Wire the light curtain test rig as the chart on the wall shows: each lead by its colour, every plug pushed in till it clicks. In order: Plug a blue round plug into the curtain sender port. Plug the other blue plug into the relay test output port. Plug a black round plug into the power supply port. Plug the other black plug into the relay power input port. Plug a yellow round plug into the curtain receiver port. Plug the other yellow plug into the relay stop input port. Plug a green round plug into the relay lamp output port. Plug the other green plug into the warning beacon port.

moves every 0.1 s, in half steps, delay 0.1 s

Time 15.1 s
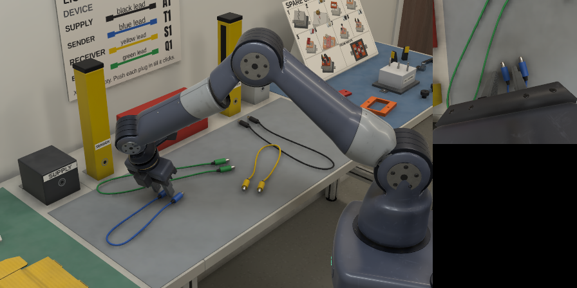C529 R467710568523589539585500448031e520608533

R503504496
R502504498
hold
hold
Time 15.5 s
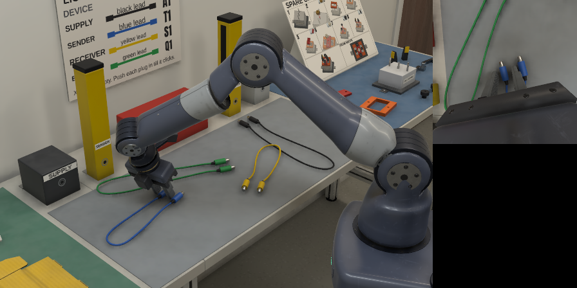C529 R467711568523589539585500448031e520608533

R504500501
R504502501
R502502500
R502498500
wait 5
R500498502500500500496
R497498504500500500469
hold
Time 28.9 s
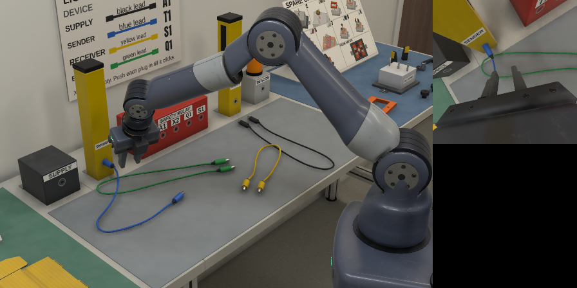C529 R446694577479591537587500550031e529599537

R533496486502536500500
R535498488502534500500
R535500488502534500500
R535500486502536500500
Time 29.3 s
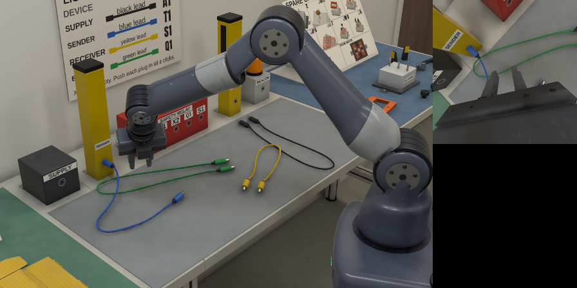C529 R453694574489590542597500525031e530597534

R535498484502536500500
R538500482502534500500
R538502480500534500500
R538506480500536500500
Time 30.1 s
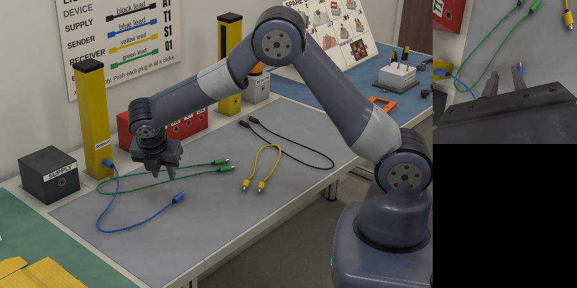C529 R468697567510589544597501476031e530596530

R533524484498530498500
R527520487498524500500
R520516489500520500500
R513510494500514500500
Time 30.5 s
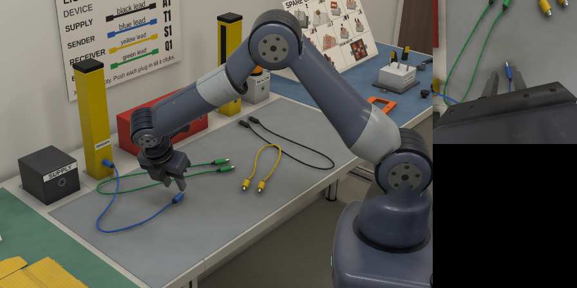C529 R474702563520589540589500455031e528597530

R507504497
hold
hold
R502502500
R502506500500502500500
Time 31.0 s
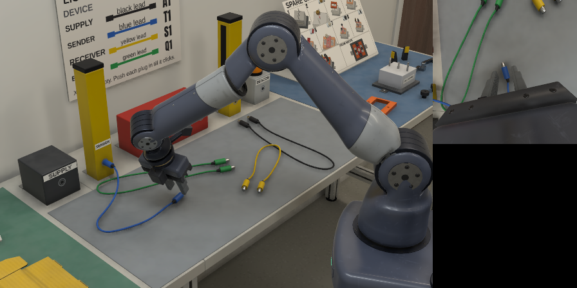C529 R476704562523589539586500449031e527598530

R500510498
R500512498500502502500
R500516500500502502500
R502518502
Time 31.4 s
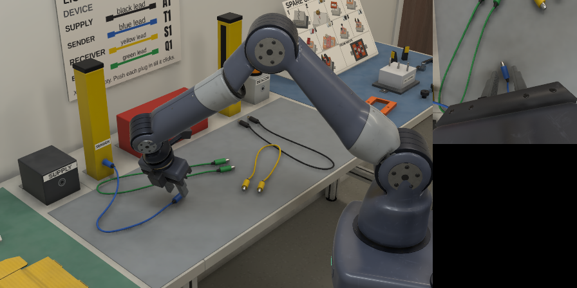C529 R476706562523589538586500448031e526599530

R502516500
R502512500
R502510500
R502506500
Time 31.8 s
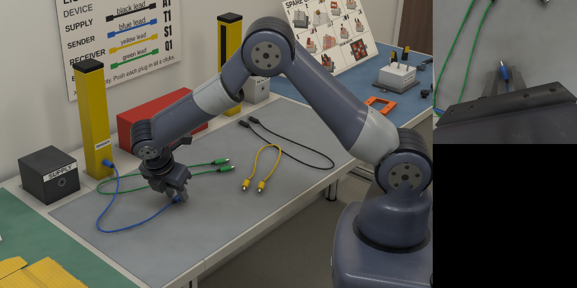C529 R476710562523589538585500448031e525601530

R502502500
hold
R502498500500500500469
hold
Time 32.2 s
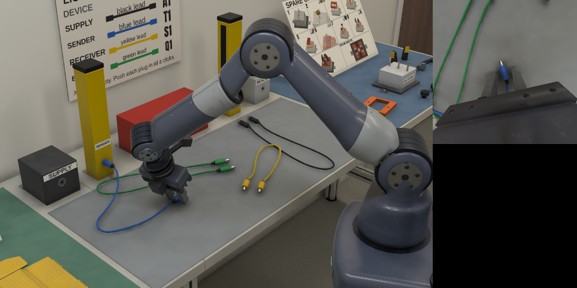C529 R476711562523589538585500448031e524602530

hold
hold
hold
hold
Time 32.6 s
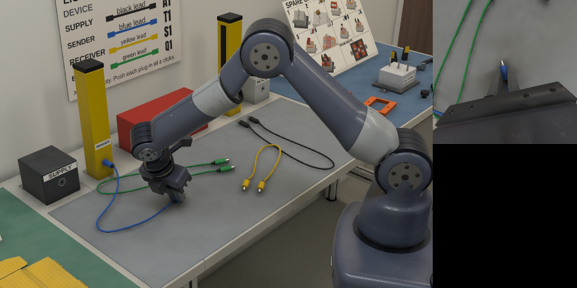C529 R476711562523589538585500448014e524602530

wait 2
R500486500
R500472500
R500456502500498500500
R501448506500494500500
R502456513500484500500
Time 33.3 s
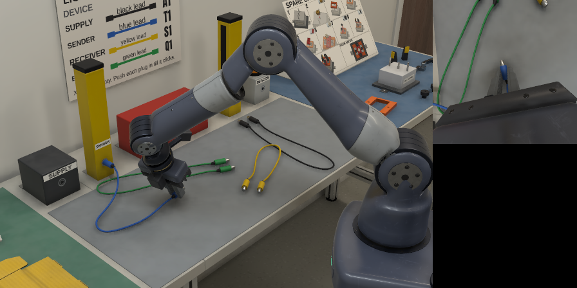C529 R475707562523589538585500448014e526599530

R500472520500472500500
R500484524500468500500
R500488524500466500500
R500492524500466500500
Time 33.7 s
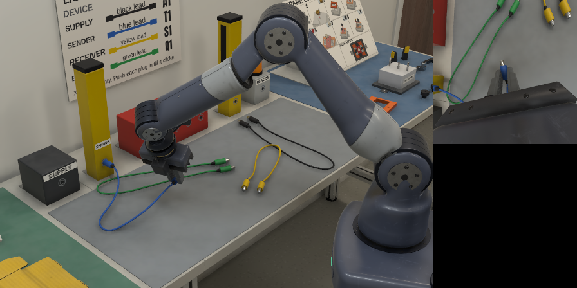C529 R475699566516589542593500464014e531594530

R497492526502466500500
R499494528500468500500
R499494530500466500500
R499496530500466502500
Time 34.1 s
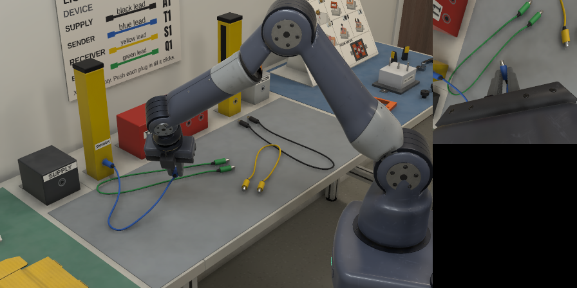C529 R474697571506589545599500486014e535591532

R497496528500466502500
R495494528500468500500
R497496528500468500500
R495498530500466500500
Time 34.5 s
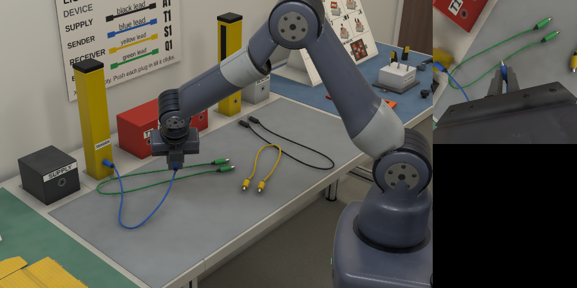C529 R473697578493589544599500514014e539589535

R495498530500466500500
R494498533500466500500
R494498535500466502500
R491500541502468502500
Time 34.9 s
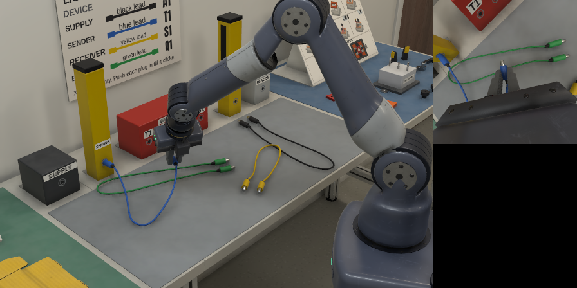C529 R472697584484590542593500536014e541588539

R488502547502468500500
R476508555500468500500
R467514559500472500500
R468516553500476500500
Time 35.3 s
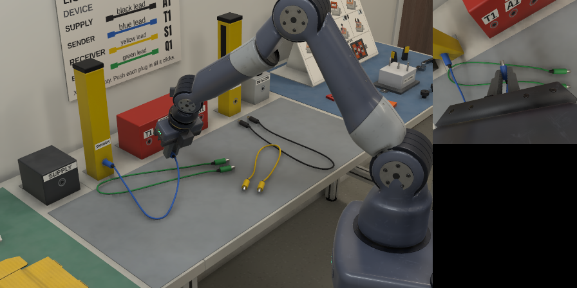C529 R468697595473589536580500560014e541590545

R472514542500482500500
R480510531500486500500
R486506520500490502500
R494502509
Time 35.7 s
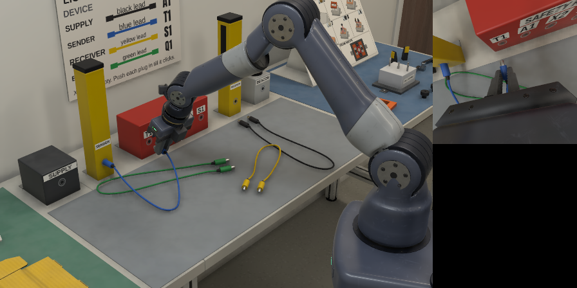C529 R462701604468590531570500571014e538596553

R500500502
hold
hold
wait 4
R500498502
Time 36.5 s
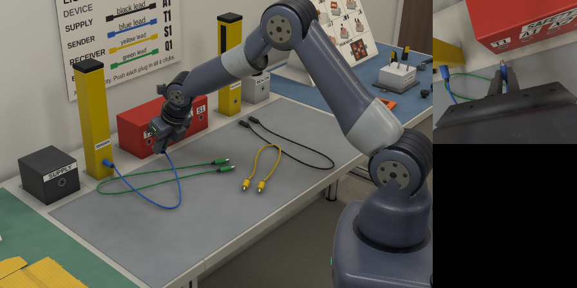C529 R461701606467589531569501572014e537597554

R499498508
R499496514
R499496516
R499498518
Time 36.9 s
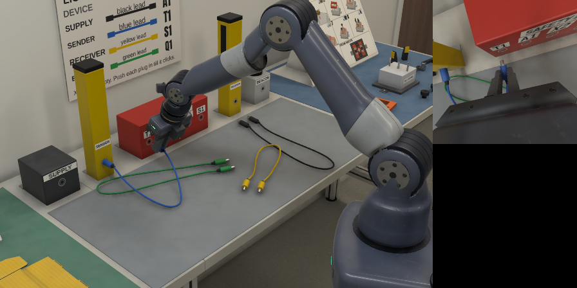C529 R460701607467589531569501572014e537598554

R497498518
R494498513
R492498509
R497498506
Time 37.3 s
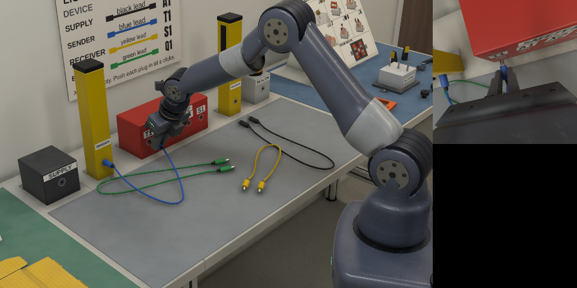C529 R459701611467589531569501572014e536599556

hold
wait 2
R500498500
R498498502
R497498504
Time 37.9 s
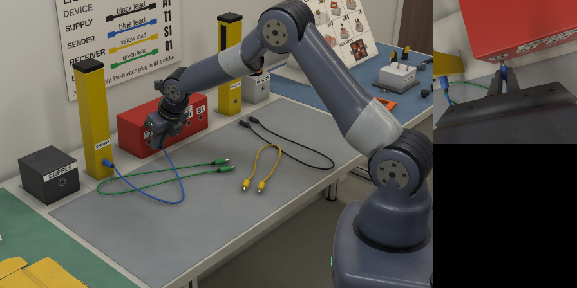C529 R458701612467589531569501572014e536600557

R497498506
R497498506
R495498505
R495500505
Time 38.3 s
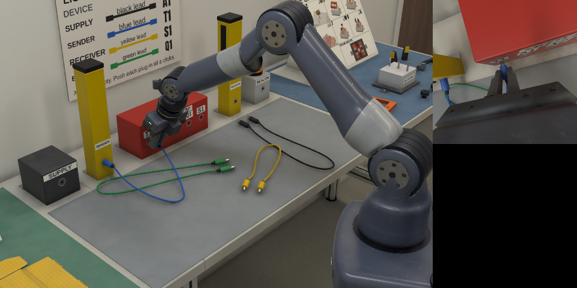C529 R458701613467589530569501572014e535601557

R495500505
R495500505
R495498507
R492498509
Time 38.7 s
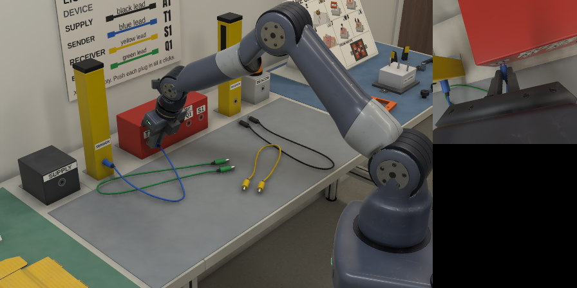C529 R457701613467589530569501572014e535602558

R492498509502500500500
R490498510
R488498510
R490498508
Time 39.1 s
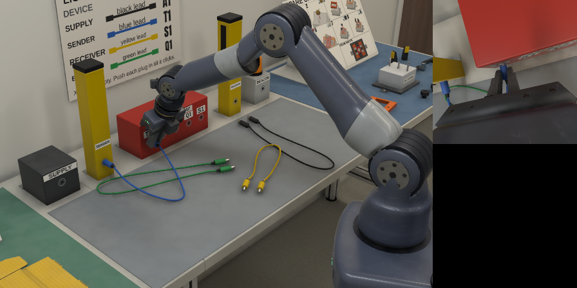C529 R456701614468590530569500572014e534603558

hold
hold
R495498505
R498498502
R500498500
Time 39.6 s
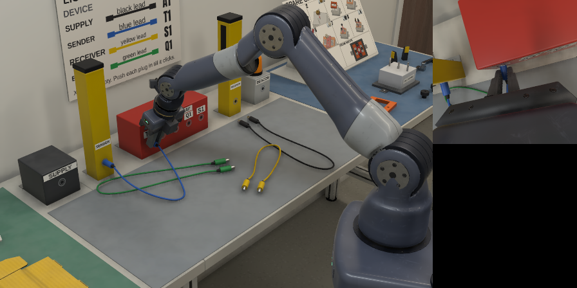C529 R456701614468590530569500572014e534603558

R502498498
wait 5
R503496496
hold
hold
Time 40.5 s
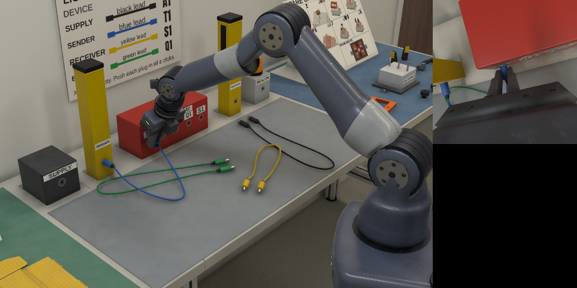C529 R456701614467589531569500572014e534602558

hold
hold
R502498498
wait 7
R502498500500500500518
hold
hold
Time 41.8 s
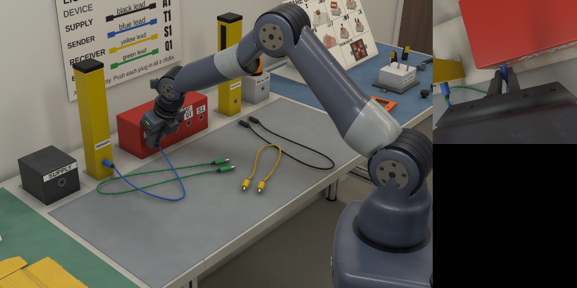C529 R456701614467589531569500572015e534602558

hold
hold
hold
R508486491
R515472482
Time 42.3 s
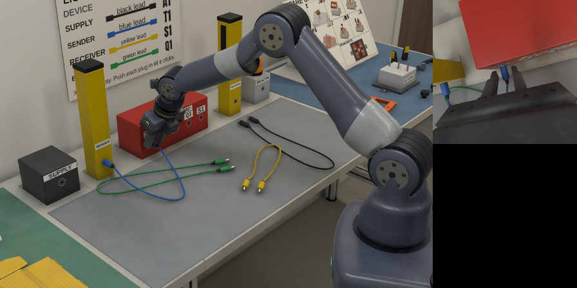C529 R456701614468589531569500572032e534602558

R528462479
R541464485
R559472500
R570480517
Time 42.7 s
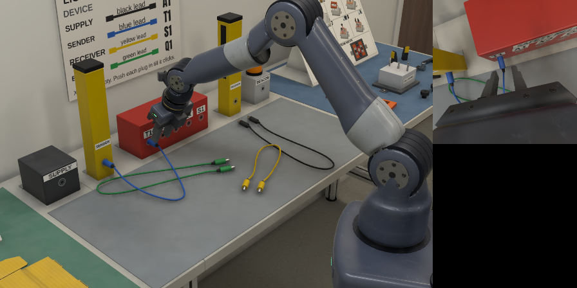C529 R461695611467589531569500572032e540595555

R574486532500502500500
R572492539
R567496545500502500500
R569496547
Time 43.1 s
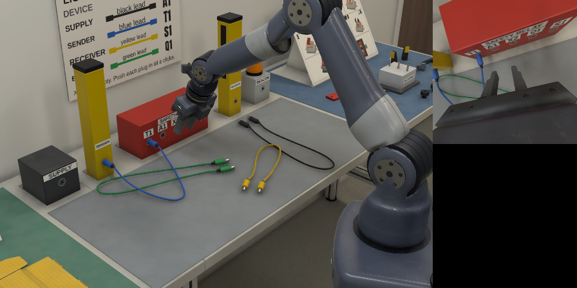C529 R478692618467589531570500572032e549589556

R566498549500504500500
R566498552
R563504554500502500500
R563508554500502500500
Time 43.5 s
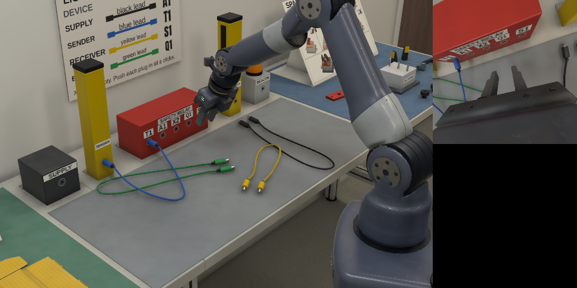C529 R492691629468589532571500570032e556588560

R560512551500504500500
R560512551500504500500
R556516553500504500500
R553520554
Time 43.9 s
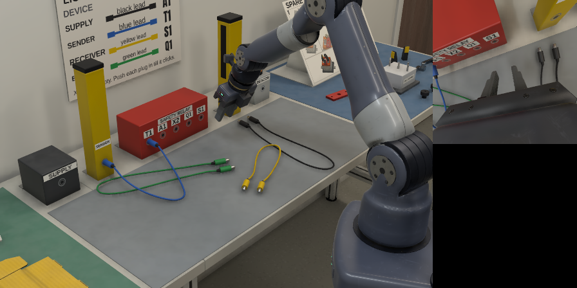C529 R505694641468589532573501569032e561589566

R549524556500504498500
R547526555
R540524550502502500500
R533522544502502500500
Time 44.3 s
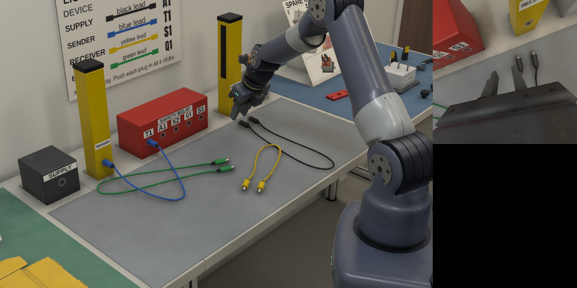C529 R516700653470589533574501567032e564594575

R522516534
R514510523500502500500
R508504510
hold
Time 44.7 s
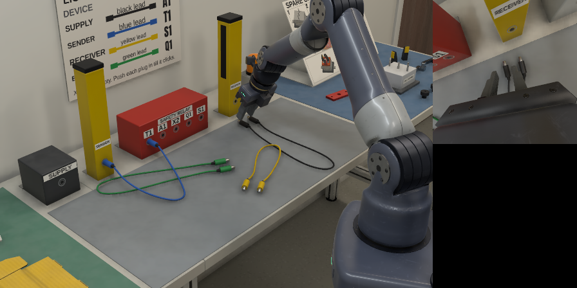C529 R520703660470589533575501566032e565598580

hold
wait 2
R498502500
R498506502
R497512504
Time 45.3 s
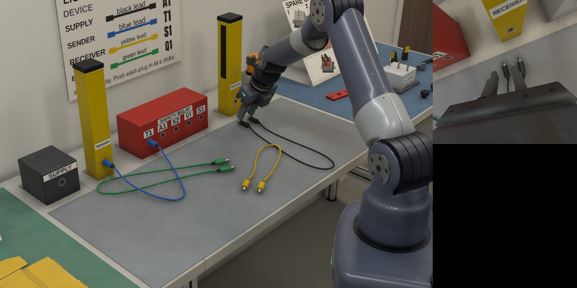C529 R520703660470589534575500566032e565598580

R497516504
R498520500
R500520498
R500518498
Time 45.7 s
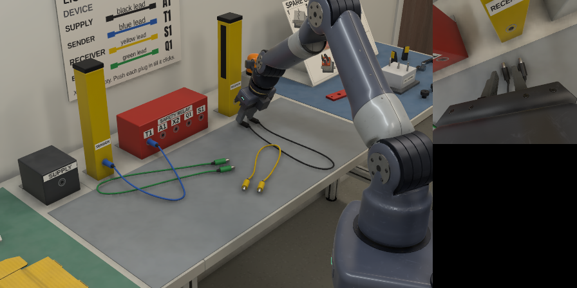C529 R519707661470589534575500566032e564600582

R502516500
R500510500
R500506500
hold
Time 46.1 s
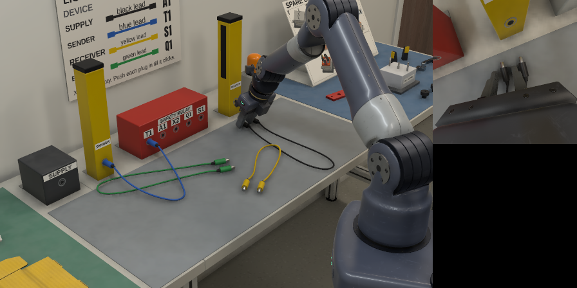C529 R519711661470589534575500566032e564602584

hold
R500500498500500500469
hold
hold
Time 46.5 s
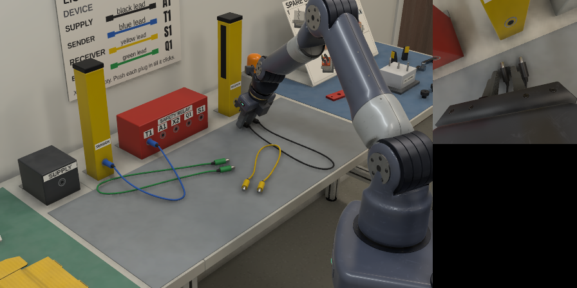C529 R519711661470589534575500566028e564603584

hold
hold
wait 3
R500490498
R500476498
